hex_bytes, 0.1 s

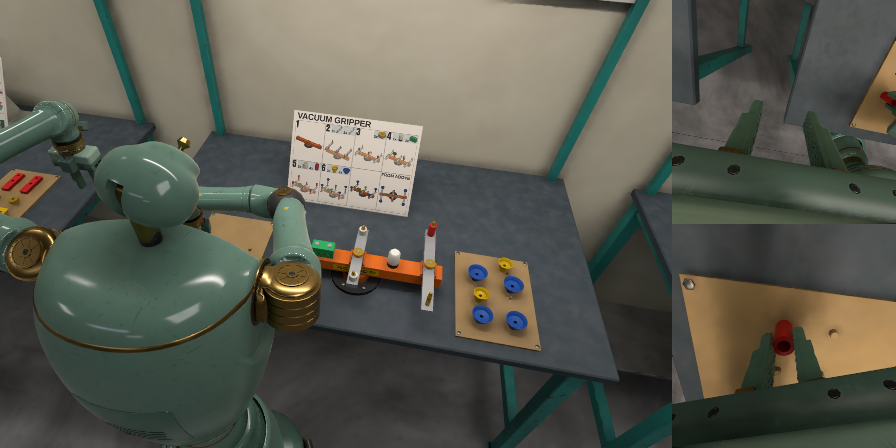R -374 976 817, 0 100 0, -17 0 99, 20. L -641 777 872, 0 100 0, 98 0 -18, 45. Base. Camera 1019, 2 72 69, 100 -3 0

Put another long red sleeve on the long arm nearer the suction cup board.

7BC7E074D800800800E70800800800800800800980800800800
